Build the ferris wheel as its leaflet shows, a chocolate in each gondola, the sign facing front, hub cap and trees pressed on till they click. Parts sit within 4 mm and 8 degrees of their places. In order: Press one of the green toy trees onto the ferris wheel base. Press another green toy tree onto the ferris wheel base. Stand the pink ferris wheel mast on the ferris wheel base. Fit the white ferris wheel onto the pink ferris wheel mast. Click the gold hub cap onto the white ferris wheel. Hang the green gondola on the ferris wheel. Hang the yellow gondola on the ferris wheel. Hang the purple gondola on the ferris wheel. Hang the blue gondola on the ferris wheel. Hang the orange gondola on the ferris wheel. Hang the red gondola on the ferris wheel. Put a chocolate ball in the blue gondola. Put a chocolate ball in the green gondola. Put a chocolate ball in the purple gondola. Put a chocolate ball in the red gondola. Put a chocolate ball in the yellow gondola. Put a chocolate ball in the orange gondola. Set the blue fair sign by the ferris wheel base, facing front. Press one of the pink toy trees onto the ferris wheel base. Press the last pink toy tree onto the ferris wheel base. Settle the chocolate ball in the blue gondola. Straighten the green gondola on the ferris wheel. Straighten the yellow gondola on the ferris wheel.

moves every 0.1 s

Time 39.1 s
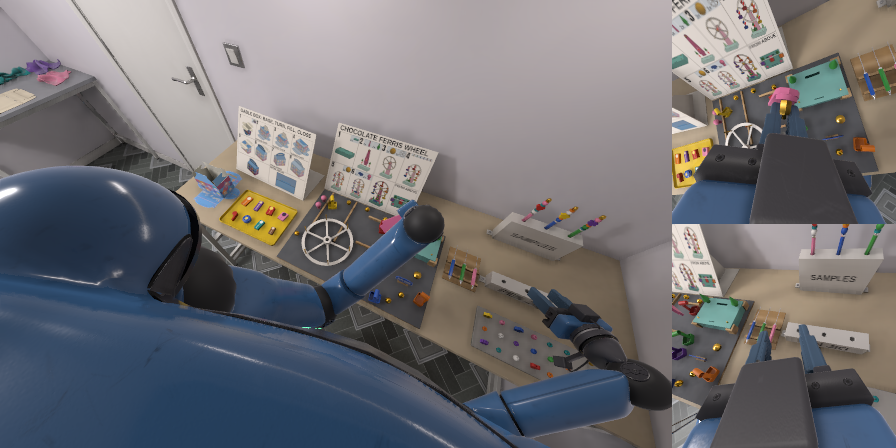C557 R636657295509553584599500489042e560656223 L554642347522577559561537430013e488649284

L525494516494487489500
L528494519493487489500
L530494519493487489500
L530494518493488489500
L531497517493488489500
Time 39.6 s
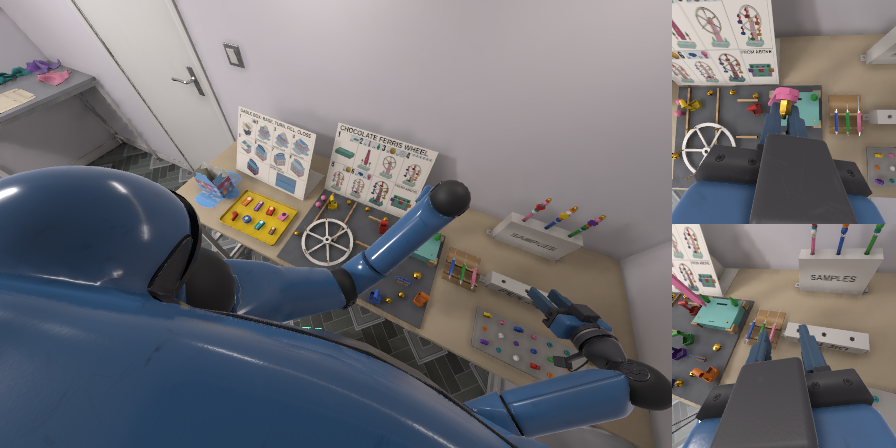C557 R636657295509553584599500489042e560656223 L570639357524580555582513445013e500640293

L529503515494488490500
L519513510497492493500
L509520504499497497500
L502515500499499499500
hold
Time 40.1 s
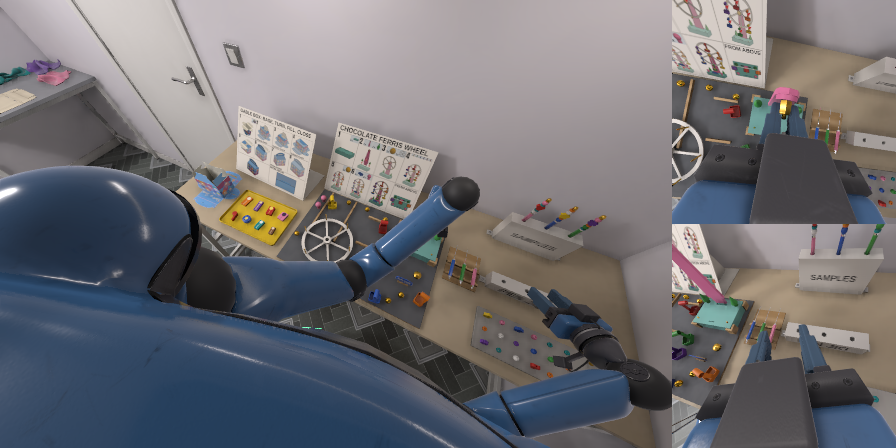C557 R636657295509553584599500489042e560656223 L579645362526581552590500456013e503636296

L499500500
hold
hold
L499500499
L498501499
L499503500
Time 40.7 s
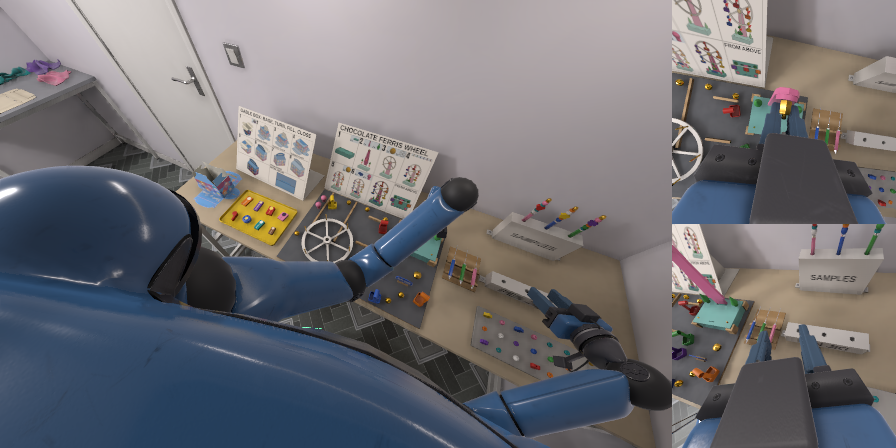C557 R636657295509553584599500489042e560656223 L579645362526581552590500456013e503637296

L499504500
L499504500
L499506500
L500506501499500501500
hold
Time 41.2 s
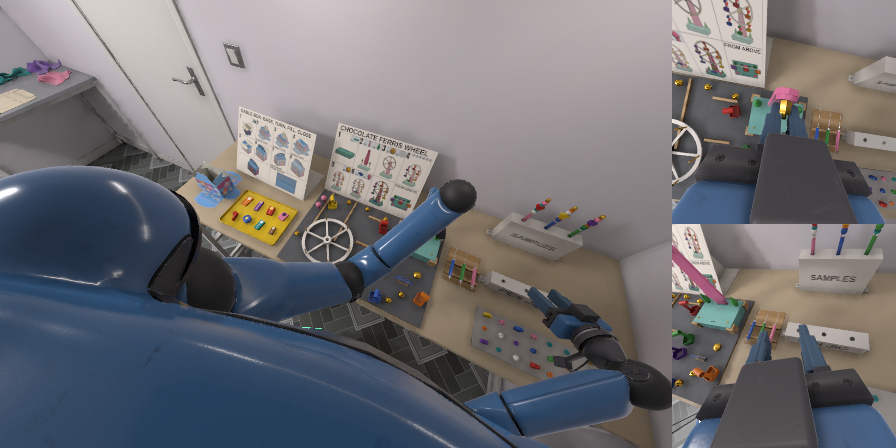C557 R636657295509553584599500489042e561656224 L579646362526581553590500455013e503637296

hold
L499506501
hold
L499502501
L499497501
hold
